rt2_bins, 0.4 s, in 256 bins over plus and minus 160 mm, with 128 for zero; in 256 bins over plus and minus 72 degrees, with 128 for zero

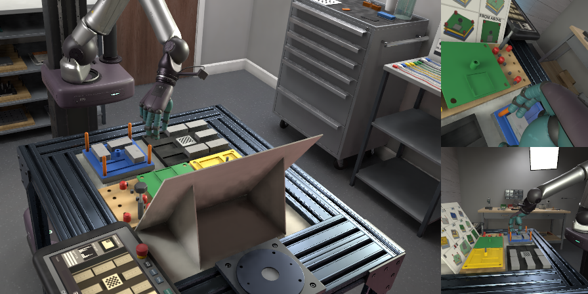R 557 71 954, 1 -2 -100, 59 -81 2, 44, tips 15 17 124, 23 77 126, 6 77 125, -10 40 66, -21 39 59. Base. Camera 1597 -443 1643, -69 49 -53, 53 84 9

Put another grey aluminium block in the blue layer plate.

0 134 155 128 128 128 155 138 128 128 128 128 128 128 128 128 128 128 128 128 128 128 128 128 128 128
